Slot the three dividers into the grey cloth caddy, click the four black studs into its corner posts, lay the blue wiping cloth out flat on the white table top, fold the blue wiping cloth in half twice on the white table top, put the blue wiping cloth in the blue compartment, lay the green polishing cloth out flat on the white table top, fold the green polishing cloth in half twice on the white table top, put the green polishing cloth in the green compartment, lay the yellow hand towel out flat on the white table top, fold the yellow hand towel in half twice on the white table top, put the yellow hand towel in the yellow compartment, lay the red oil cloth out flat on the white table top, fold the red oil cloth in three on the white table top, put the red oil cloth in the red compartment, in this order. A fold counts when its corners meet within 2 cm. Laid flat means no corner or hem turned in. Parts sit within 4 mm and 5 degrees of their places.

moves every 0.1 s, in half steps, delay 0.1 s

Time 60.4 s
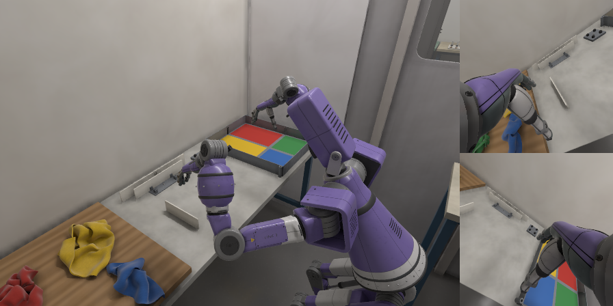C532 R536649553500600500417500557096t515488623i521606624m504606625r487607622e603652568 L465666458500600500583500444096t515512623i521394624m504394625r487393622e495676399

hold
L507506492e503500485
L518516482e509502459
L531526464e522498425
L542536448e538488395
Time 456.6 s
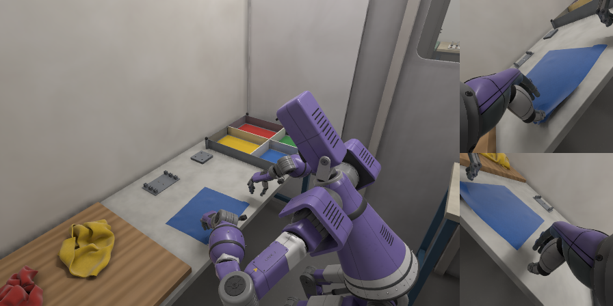C532 R528726522490599504407489534031t515524625i521570626m504570625r487571622e612713553 L478727461492599513555515418033t515477625i521429625m504429625r488428622e502681359

R495442534495512489500t500493500i500507500m500507500r500507500 L493438497486480491500t500507500i500494500m500494500r500494500
R492444530495512489500t500499500i500501500m500501500r500501500 L493440497488482490500t500502500i500499500m500499500r500499500
R495452524496510491500t500494500i500506500m500506500r500506500e467460516 L496450499490486492500t500506500i500495500m500495500r500495500
R498464517499506494500e482458518 L498464500493490495500
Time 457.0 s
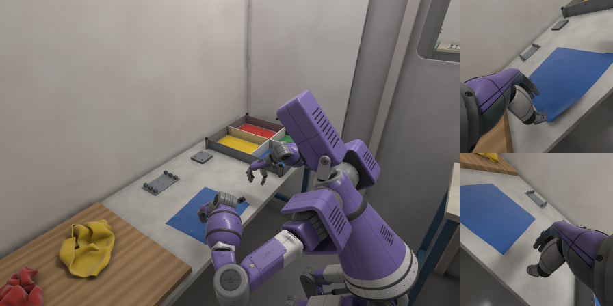C532 R527714528498600500409498542041t515519625i521575626m504575625r487575622e604706556 L477714459498600503566503425043t515482625i521424626m504424626r488424622e498680364

R500482510499504496500 L500480500495494497500
hold
hold
hold
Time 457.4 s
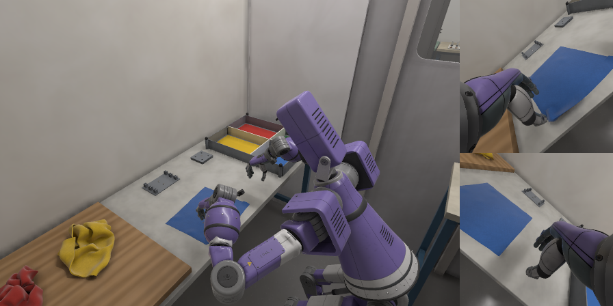C532 R527710530500600500410500544049t515515625i521579626m504579625r487579622e602700558 L477710459500600500569499427050t515486625i521421625m504421626r488420622e495680368

R482504494500498502500t500501500i500499500m500499500 L492508508500498502500t500499500i500501500m500501500r500501500
R464512487500494502500t500503500i500497500m500497500r500497500 L484516518t500497500i500503500m500503500r500503500
R445520482502492502500t501506500m500499500 L477524526502498502500t500494500m500502500
R429526475503490503500t500503500m500498500r500498500 L472530531t500497500m500502500
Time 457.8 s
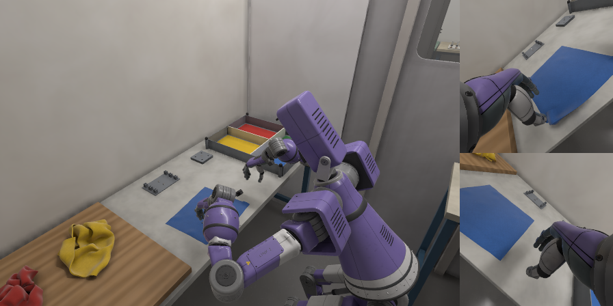C532 R522712528499600500409500542046t515516625i521577626m504577625r487578622e599701557 L474712462500600500570500428046t515484625i521423626m504423626r488422622e494682370

R420528473501490504500t500504499i500497499r500497500 L471530535503498503500t500495499i500503499m500502499r500503500
R419530475501490504500t501511498i500493499m500495499r500496500e452506476 L468528540503496503500t501488498i500508499m500505499r500504500
R421530477501488504500t500502500i500496500m500496500 L467528538503496503500t500498500i500504500m500504500r500504500
R420532473501488504500t500506499i500496499m500497499r500496500 L471530535503498503500t500493499i500504500m500502500r500504500
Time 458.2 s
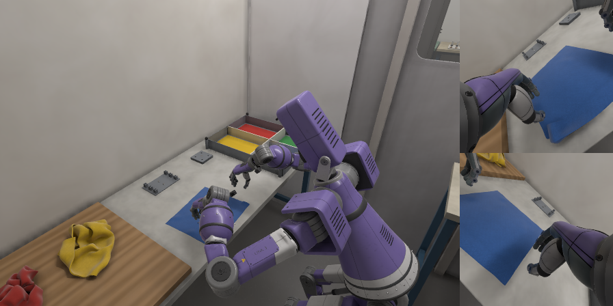C532 R505718523498600501406497535033t516525623i521572625m504574625r487574622e587703552 L468719470498600502571502430032t515475623i521429625m504426625r488426622e492687377

R420532471501490506500t499498501i500500501m500499500r500498500 L471532533503498503500t499502501i500500501r500502500
R424530474501490506500t500501500i500499500r500497500 L471536533503498503500t500499500i500501500m500501500r500503500
R441532482501492504500t501508499i500495500m500497500 L477536526502498502500t501493499i500505499m500504500
R463534492501496504500t500499500i500499500m500497500 L487530513t500501500i500501500m500500501
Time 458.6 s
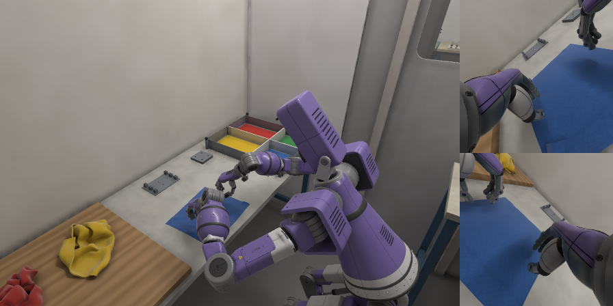C532 R488725517495600501404495527031t515525624i521570625m504572625r487571622e577705545 L461726477496600503572505431030t515475624i521430625m504428625r488429622e490692384

R483536496t500506499i500496499m500498500 L493532506t500495499i500504500m500501500
R494534499t499495501i500502500 L497534503t499505501i500498501m500501500
R498528500 L498528500
R500520502i500502501 L500518498
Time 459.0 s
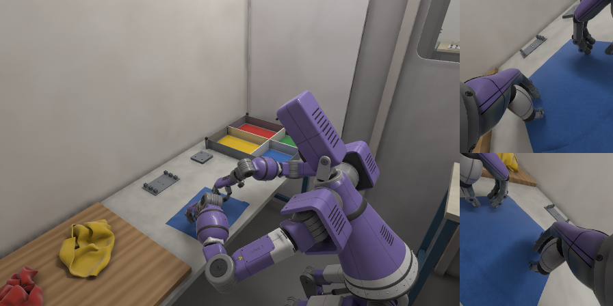C532 R485732516494600501404494526026t515528624i521568625m504570625r487570622e576708542 L460733478496600503572505431026t515473624i521432625m504430625r488430622e491696386

R502510500 L500508498
R502504500
hold
L500500500
hold
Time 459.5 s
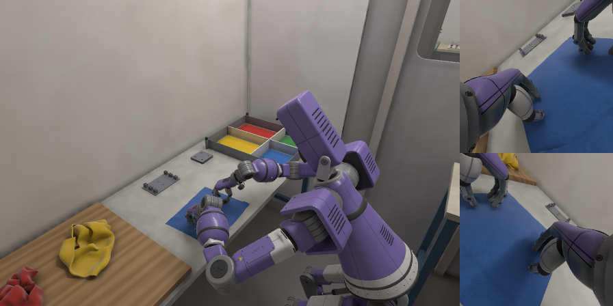C532 R485734516494600502404494526030t515525624i521569626m504570625r487570622e577709541 L460735478496600504572505431030t515476624i521431626m504431625r488430622e491696385

R500504500 L500504500
R498510500 L502508500
R498512500 L502510500
R500512500 L500510500
R500510500500498500500 L500512500e500498498
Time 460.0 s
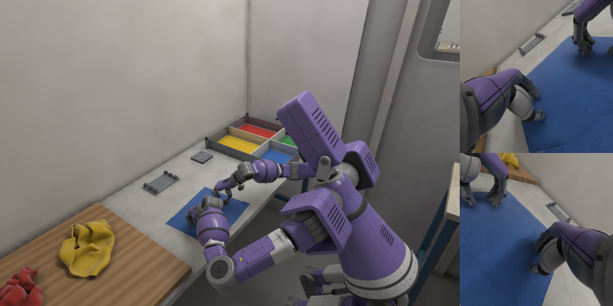C532 R485736516494600501404494526030t515525624i521569626m504570625r487570622e577710541 L460736478496600504572505431030t515476624i521431626m504431625r488430622e492697385

R500510500 L500510500
R500506500 L500506498
hold
Lt501500500
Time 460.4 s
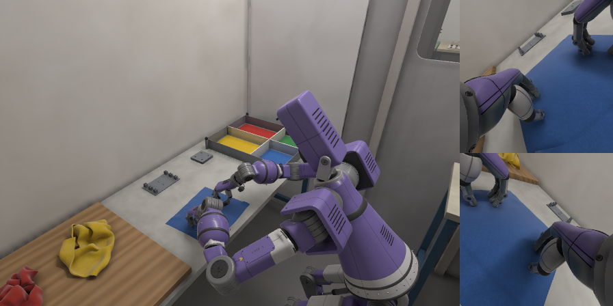C532 R485737516494600501403494525030t515525624i521569626m504570625r487570622e577710541 L460737478496600504572506431029t515475624i521431626m504431625r488430622e492697385

L498506500
R502504500 L500506500
R510506498 L508506498t500501501
R520506496 L518506496
R529506493e519502512 L529506493t501502501
R536506494t501496501 L537506492
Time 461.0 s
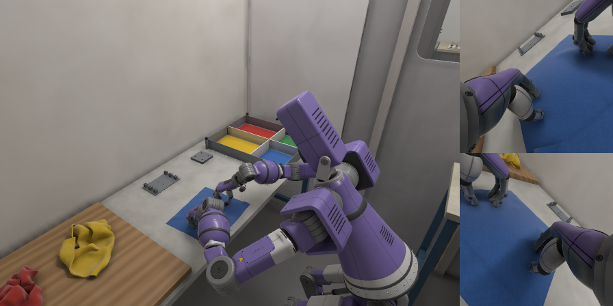C532 R487737516494600501403494525028t515527624i521569626m504570625r487570622e579711542 L461737478496600504572506431028t514474624i521431626m504431625r488430622e492697384

R538504494 L541508491t501504501
R539504491t500495501 L539508491
R539506491t500495501 L539506493t502505501
R541506493 L541506493500500500500
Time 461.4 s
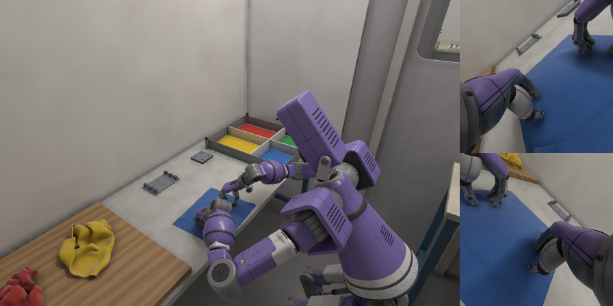C532 R494737514494600501403493525029t516526624i521569626m504570625r487570622e584712544 L469737476496600504572506431027t514473624i521431626m504431625r488430622e493697382

R542506495 L541506493t502506500
R539506493t499495501 L539506493
R539506493 L539506493
R541506493 L540504495t501504501
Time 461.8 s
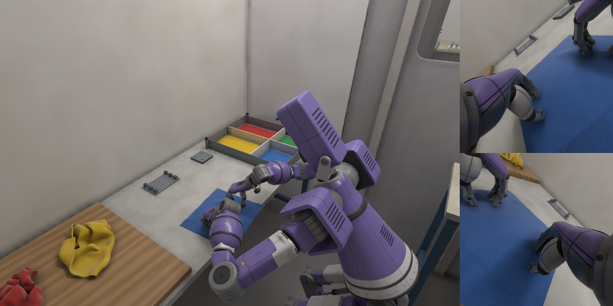C532 R503737513493600501403493525029t516525624i521569626m504570625r487570622e590714546 L478737475495600504572506431030t515476624i521431626m504431625r488430622e494698380

R541506493 L539506493
R542504495 L539506491
R534506495 L531506491e501500496
R524506497 L521506495t500503501
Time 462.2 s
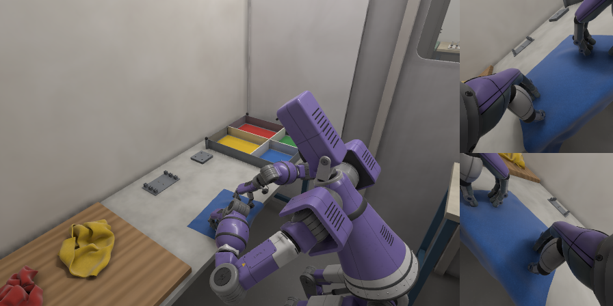C532 R512737511494600501403494525031t515524625i521569626m504570625r487570622e596715548 L486737473495600504572506431031t516476624i521431626m504431625r488430622e495699380

R512508499 L512506497
hold
Lt500502500
hold
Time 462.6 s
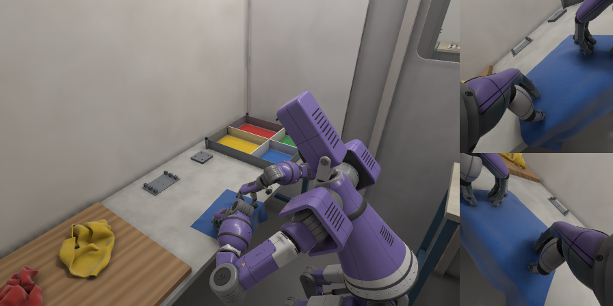C532 R514737511494600501403494525030t515524625i521569626m504570625r487570622e598715548 L489737473495600504572506431030t515476625i521431626m504431625r488430622e495699379

R502506500t500496500
hold
Rt500497500
hold
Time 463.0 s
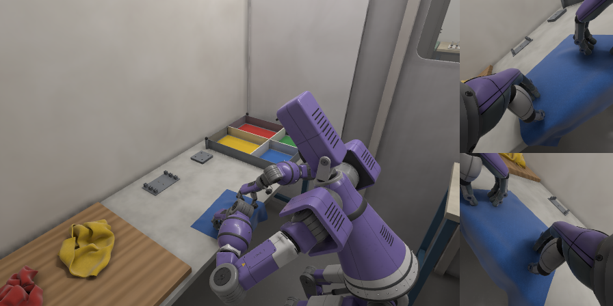C532 R515737511494600501403494525031t515524624i521569626m504570625r487570622e598715548 L489737473496600504572506431030t515476624i521431626m504431625r488430622e495699379

hold
hold
hold
hold
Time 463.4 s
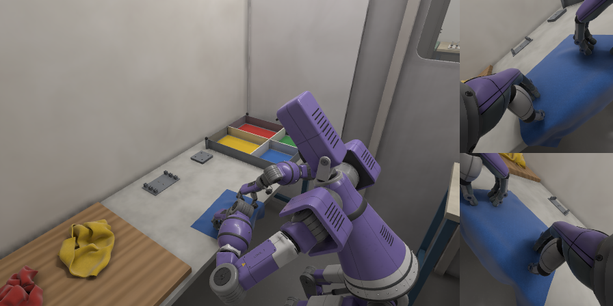C532 R515737511494600501403494525031t515524624i521569626m504570625r487570622e598715548 L489737473496600504572506431030t515476624i521431626m504431625r488430622e495699379

Lt501502501
hold
Rt500498501
hold
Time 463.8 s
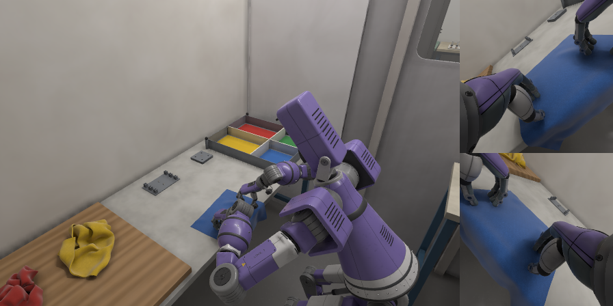C532 R515737511494600501403494525031t515524624i521569626m504570625r487570622e598715548 L489737473496600504572506431030t515476624i521431626m504431625r488430622e495699379

hold
hold
hold
Rt500498500
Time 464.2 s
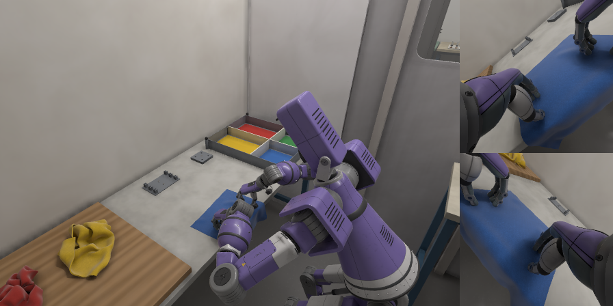C532 R515737511494600501403494525030t515524625i521569626m504570625r487570622e598715548 L489737473496600504572506431030t515476625i521431626m504431625r488430622e495699379

hold
hold
hold
hold
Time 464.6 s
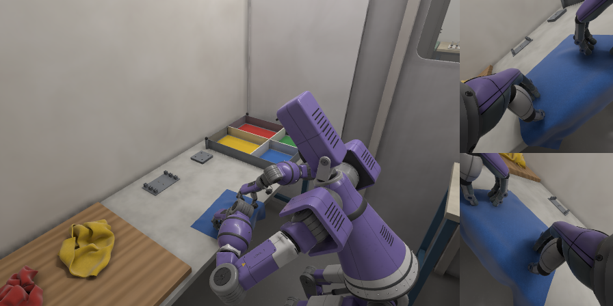C532 R515737511494600501403494525030t515524624i521569626m504570625r487570622e598715548 L489737473496600504572506431030t515476625i521431626m504431625r488430622e495699379

Lt501503500
hold
hold
hold
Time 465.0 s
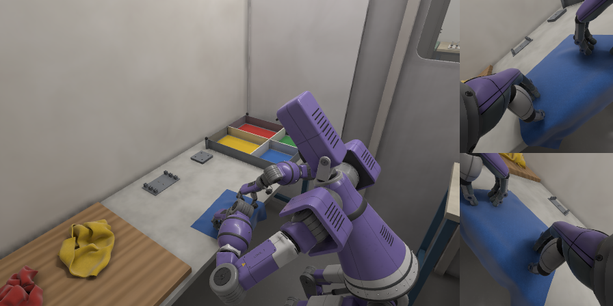C532 R515737511494600501403494525030t515524624i521569626m504570625r487570622e598715548 L489737473496600504572506431030t515476624i521431626m504431625r488430622e495699379

hold
hold
Lt501502501
hold
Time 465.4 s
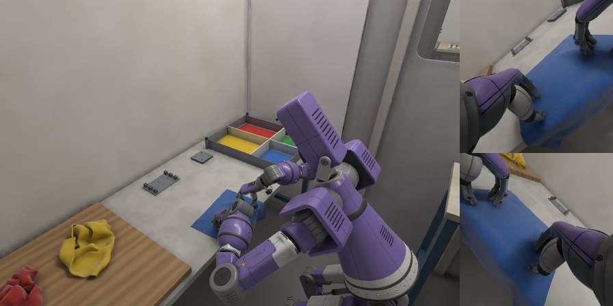C532 R515737511494600501403494525030t515524624i521569626m504570625r487570622e598715548 L489737473496600504572506431030t515476624i521431626m504431625r488430622e495699379

Rt500499501
hold
hold
R497506505e503494503 L495506505
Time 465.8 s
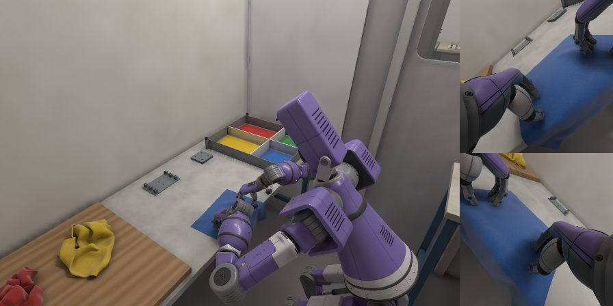C532 R515737511494600501403494525030t515524625i521569626m504570625r487570622e598715548 L489737473496600504572506431030t515476625i521431626m504431625r488430622e495699379

R490506512500502500500 L489506515
R480508523t500499500 L479508527500502500500t501501500
R472508531500504500500 L469508538500504500500
R467508536t500501499 L462510541t501498500
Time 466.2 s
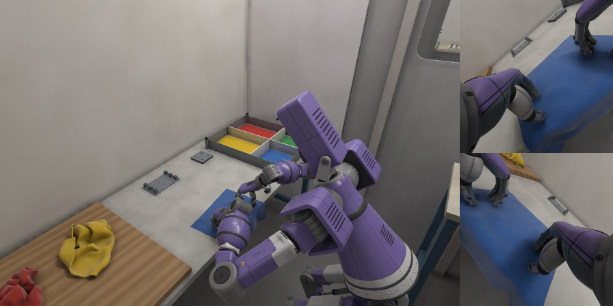C532 R513737513494600501404494526032t516523625i521569626m504570625r487570622e597714549 L487737476496600504572506431033t515479625i521431626m504431625r488430622e494700382

R464508541500504500500 L460508540500502500500
R464508543 L462508539500504500500t501497500
R465506545500504502500t499501500 L461506544502504502500t501497499
R466506542500504502500 L463506545502504502500t501496499
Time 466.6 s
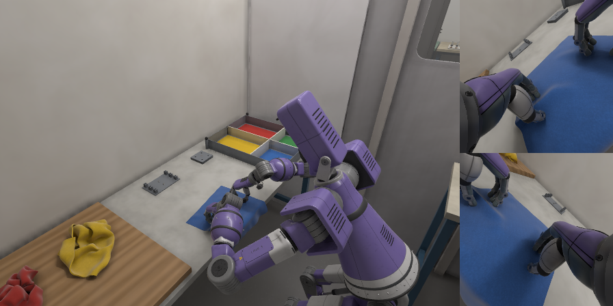C532 R506737521495600501404495529031t516523624i521569626m504570625r487570622e595712549 L479737484496600503570505429032t515478625i521431626m504431625r488430622e492701390

R468504540502504502500t498501500 L463506545e492500539
R467504538502504500500 L463506545500504502500
R466504540500504500500 L461506546
R466504540t499501500 L461506544500504500500
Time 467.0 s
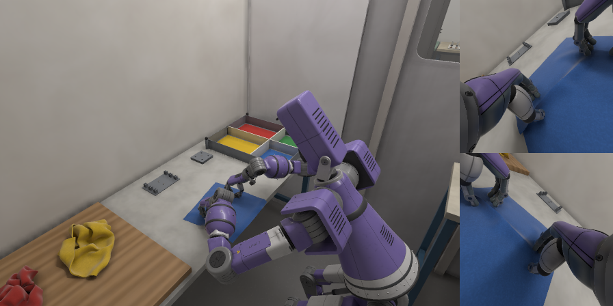C532 R499737530495600502405495531030t515524624i521569626m504570625r487570622e592710549 L471737494496600504568505427029t516475624i521431626m504431625r488430622e490701399

R468504540500504502500e486488503 L462506541
R471504533 L465504536502502502500
R479504525 L476504528502502502500t500500501
R487504515 L484504518
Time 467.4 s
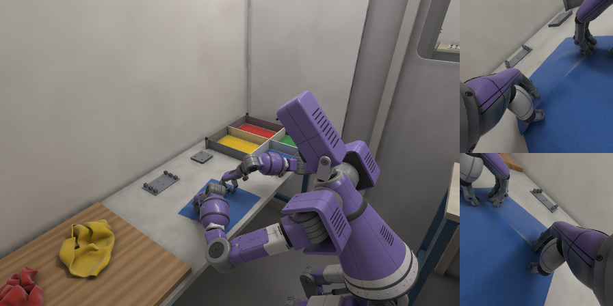C532 R492737538495600501406494534030t514525624i521569626m504570625r487570622e588708550 L463737502496600504566505425029t516475624i521431626m504431625r488430622e489701408

R493504508t500500501 Lt499500501
hold
R500504500500502500500 L498506500
Rt501500500
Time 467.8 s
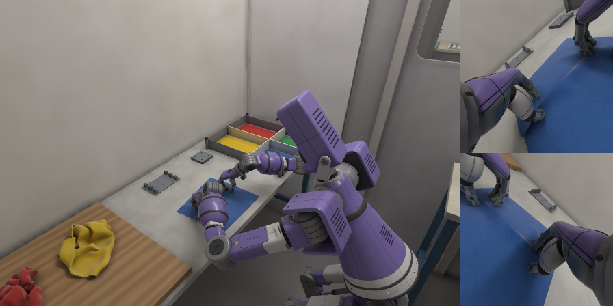C532 R490737540494600502406494534030t514525625i521569626m504570625r487570622e587707549 L461737505496600504566506425029t515475625i521431626m504431625r488430622e489701410

hold
L500502500
Rt501499500 L500496500t500499499i500501499m500501500
L500488498t500502499i500498500m500499500r500498500
Rt501499500 L501478494500498500500t500500499i500501500m500501500r500501500
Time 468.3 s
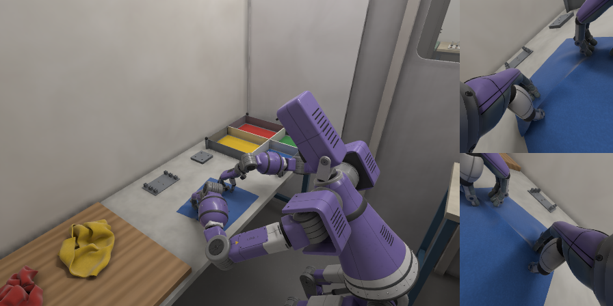C532 R490737540495600502406494535029t515525625i521569626m504570625r487570622e587707549 L461737505496600504566506425029t515475625i521431625m504431625r488430622e489701410

L501482485497490497500t500506500i500495500m500495500r500495500
L501490477495482495500i500495500m500495500
Rt501499500 L503500475495478495500t500506500i500494500m500494500r500494500
L503504477495478495500t500509500i500491500m500491500r500491500e499496494
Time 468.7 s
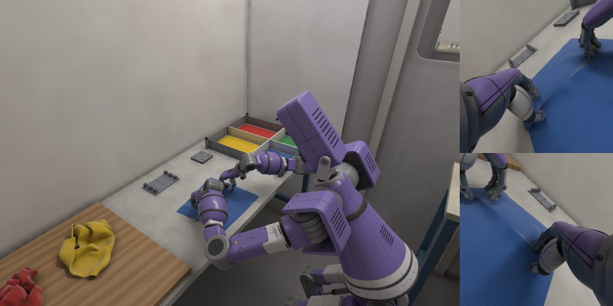C532 R490737540495600502406494535030t515525624i521569626m504570625r487570622e587707549 L461733502498600502571503430036t515479624i521427625m504427625r488427622e488700409

L502508483497484497500t500511500i500490500m500490500r500490500
L500512492498492498500
L500518498
Rt502498500 L498518500t500501500
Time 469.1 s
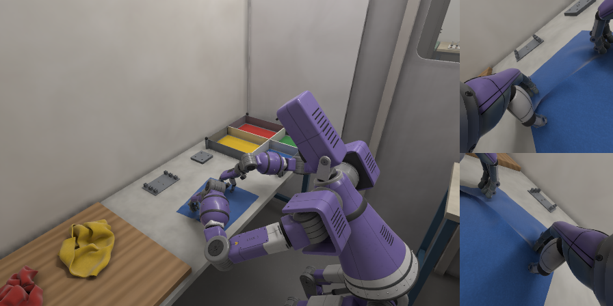C532 R490737540495600502406494535030t515525624i521569626m504570625r487570622e587707549 L462735498500600500579500439057t515489624i521417625m504417625r488416622e488700408

L498516500
L500512500
hold
Rt500499500i500498499r500498500 L500508500
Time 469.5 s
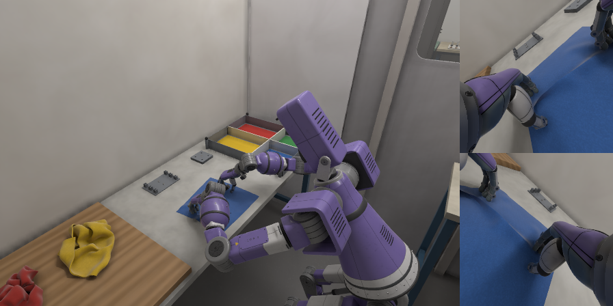C532 R490737540495600502406494535030t516524624i521569626m504570625r487570622e587707549 L462738498500600500579500439059t515491624i521416625m504416625r488415622e489701408

Rt500505499i500496499m500499500r500494500
Rt500509499i500494499m500498500r500495500 Lm500499501
Rt500510498i500495499 Li500499500
R498502500t500506499m500498500r500498500 Lt501504500i500496500m500495501r500496500
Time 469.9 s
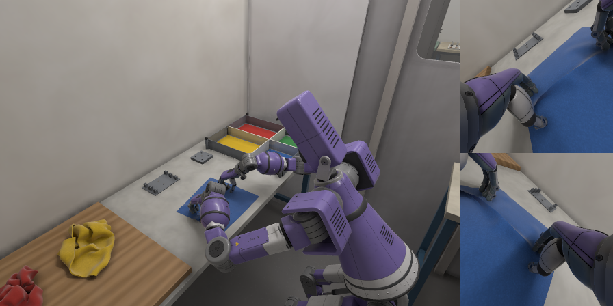C532 R490737540495600502406494535024t516528623i521565625m504569625r487565622e587707549 L462738498500600500579500439059t515491624i521416625m504416625r488415622e489701408

Rt500501500r500498500 L497506503t501506500i500493500m500493500r500495500
Rt500497501i500500501r500498500 L493506504t501504500i500495500r500497500
Ri500501501r500498500 L493506506t500509500i500491499m500489500r500494500
Rt499496501 L493506506t500505500i500494500m500493501r500497500
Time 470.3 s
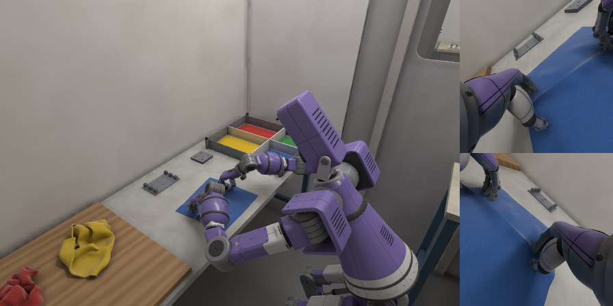C532 R490738540495600502406494535017t516533623i521563624m504567625r487563622e587707549 L461738498500600500579500439069t515495624i521411625m504412625r488411622e489701409

Rr500498500 L493506506t500510500i500490500m501488501r500492500
L491506506t500506500i500498501m501492501r500496500
Rt500498501 L491506506t500506500i500496500m501487500r500492500
Rt500498501 L491506504i500498500m500490499r500494500
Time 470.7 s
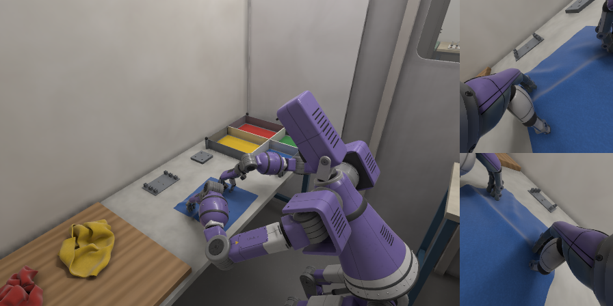C532 R490737540495600502406494535020t515530623i521563625m504567625r487561622e587707549 L459738500499600500579501439089t515505624i521401625m505401625r487404622e489701410

L491506504t500506499i500493499m500487499r500490500
L493506506i500494499m499489499
L495506505t500506498
L499504504t500504499m499498500
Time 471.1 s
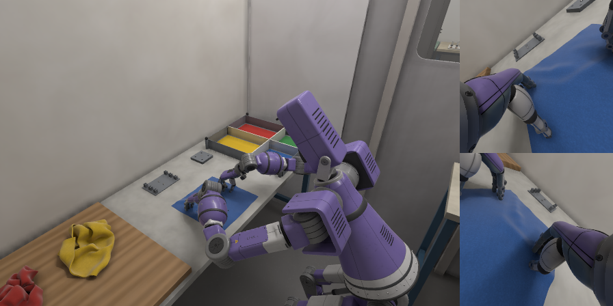C532 R490737540495600502406494535020t515530624i521564625m504567625r487560622e587707549 L457738501500600500579500439096t515511624i521395624m505388625r487394622e489701412

Lm499501500
Lt500501500m499503500
Lt500498501m500504501
Lm500505501
Lm500506501
R497504503500500498500t500496501i500502501m500501501r500503500 Lm500507501
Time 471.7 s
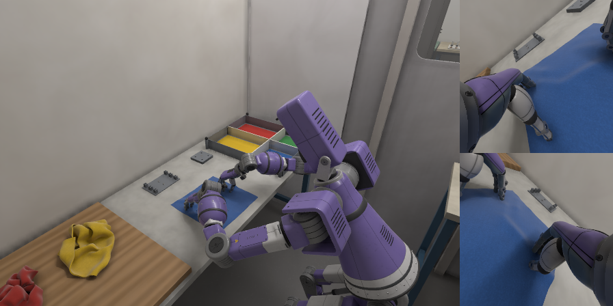C532 R490737540495600502406494535021t515530624i521564625m504567625r487560622e587707549 L457738501500600500579500439096t515513623i521395624m504387624r487393622e489701412

R493504504499500494500i500504501r500506500 Lm500507501
R491506504498500492500t500490500i500510500m500507500r500513500 Lm500506501
R491506504496500493500t500489500i500510500m500508500r500513500 Lm500506501
Rt500490500
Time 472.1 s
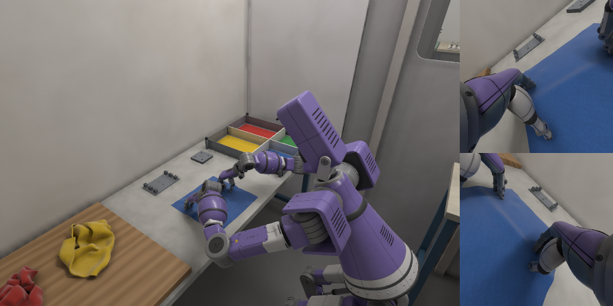C532 R489737540498600501406498535028t515526624i521568626m504569626r487567622e585706549 L457738501499600500579500439096t515512623i521395624m504392624r487393622e489701412

Rt500492500i500504500 Lm500505502
R500504502t499494500i500504500m500503500
hold
Ri500503500m499503500
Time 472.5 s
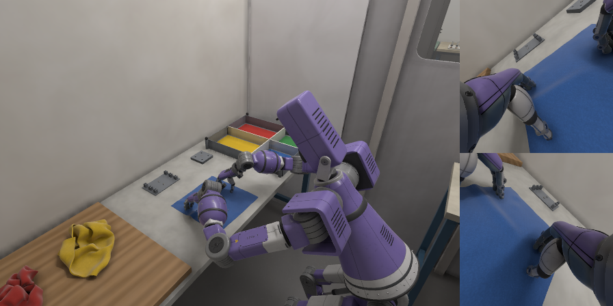C532 R488738541500600500406500534043t515517624i521574625m504574625r487576622e584706548 L457738501499600500579501439096t515512623i521395624m504394625r487393622e489701412

R500500500i500503500 L502502498
R500492500t500498500 L502494498m500503501
R500480502t500503500i500499500m500500501r500497500 L500480498
R500466502t501510500i500494500m501497500r500495500 L500462498m500499500
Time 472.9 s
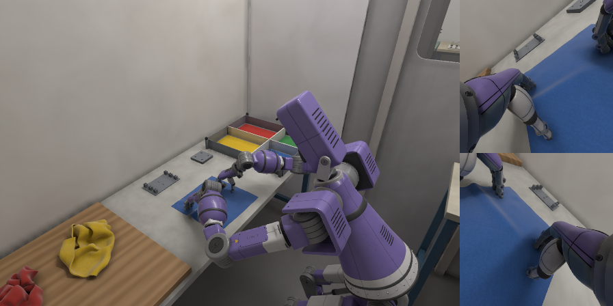C532 R488737541500600500406500535048t515514624i521577625m504577625r487576622e583705549 L457737501500600500579500439096t515512623i521395624m504396626r487393622e489700412

R510458500t501514498i500492499m501496499 L508456490t500496501i500501500m500498499r500504500
R530458497500502500500t500499500i500501500m500500499r500504500 L518456471500504500500t500497501i500503501m500501499
R552460493500504500500i500505500m500502500 L529460455500506500500t500492501i500504501m500503499r500504500e493480452
R569464489500506498500 L535466445500506500500i500502500m500504500r500504500
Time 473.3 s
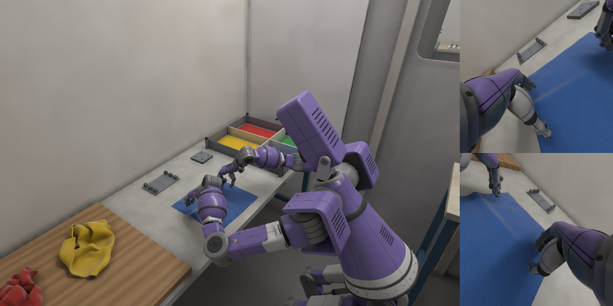C532 R491729541499600500406500535033t516525623i521571625m504574625r487572622e585703551 L459729498500600500578500438096t515510624i521398626m504396626r487396622e487697409

R577468487500506498500t500496501m500502501r500503500 L536468441500508498500t500494500i500506499m500508500r500508500
R579470488500504498500t500498500 L539468438500508498500t500496500i500505499m500505500r500504500
R578468491500504498500t500498500i500501500m500502500e550484524 L541468437500508498500t500495500i500505498m500508500r500507500
R576466493500506498500t500499500 L544470439500508498500t500495500i500506499r500509500
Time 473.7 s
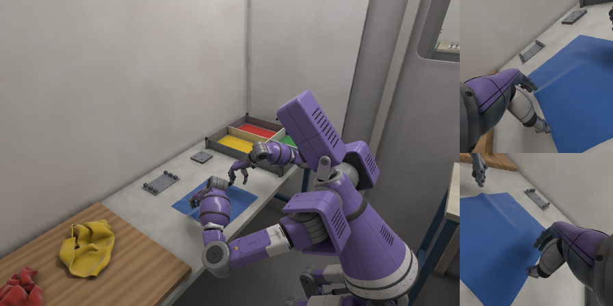C532 R507721538499600500408499539046t515516625i521577625m504577625r487578622e595702555 L467721485499600500575501434082t515502624i521407626m504404625r488403622e487694396

R577468495500506498500t500499500i500502500r500501500 L544472441498508498500t500491500m500509500r500511500
R581468496500504498500 L546472441498508498500t500489500i500505500m500511500r500510500
R575472496500504498500t500499500m500501500r500501500 L543474445500506498500t500489500i500505500m500511500r500504500
R558478495500504498500 L534478458500504498500t500496500i500505500m500505500r500505500
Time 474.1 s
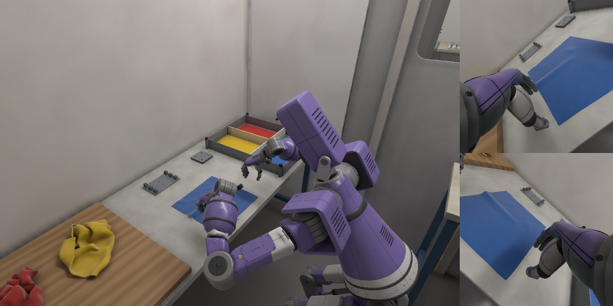C532 R524714537499600500409499542049t515515624i521579625m504579625r487579622e607698560 L477715472500600500571500429065t515493624i521413625m504413625r488414622e490689383

R536486496 L523486472500504498500t500496500i500505500m500504500r500504500e508478470
R514494499 Lt500499500i500501500m500501500
L502500498t500490499i500505500m500504499
Lt500499500i500501500m500501500
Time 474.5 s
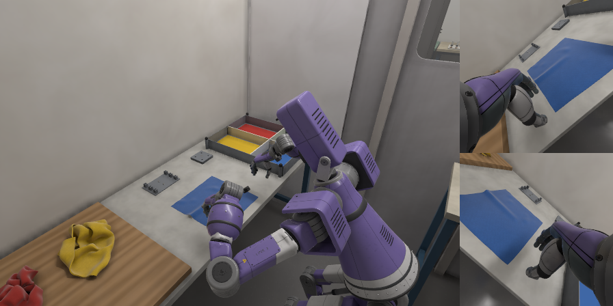C532 R533711536500600500410500544050t515514624i521579625m504579625r487579622e613696561 L482711466500600500569500427052t515487624i521418625m504420625r488420622e492685376

Lt500491499i500506499m500503499
L495502507t500503500i501501500m500500501r500501500
L484508520500498500500
L469518538500494500500t500503501i500500501m500500501r500502500
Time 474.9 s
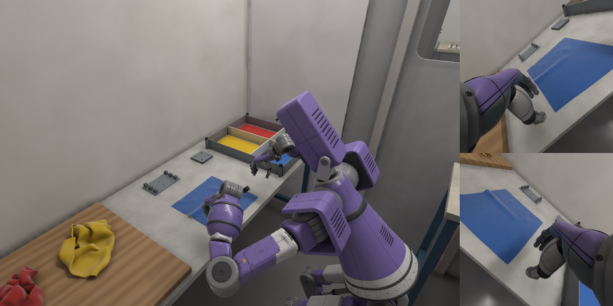C532 R533711536500600500410500544050t515514624i521579625m504579625r487579622e612696561 L482712466500600500569500427042t515480624i521423625m504422625r488420622e492685376

L454526553500492500500
L448534563500492502500m500501499r500503500
L448536563500492502500t500494499i500503499m500503499
L448536563500492502500t500498500i500502500
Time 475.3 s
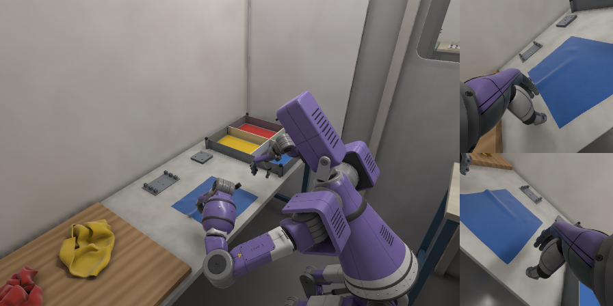C532 R533711536500600500410500544050t515514624i521579625m504579625r487579622e612696561 L473717477501600500572499431046t515483625i521423626m504423626r488422622e488691388

L447534567500492502500t500495499i500503500r500502500
L447534567500492502500t500488498i500507499m500503499r500504500e495512569
L449534565500492502500t500498500i500503500m500503500
L455532555502492502500t500496499i500503499m500502500
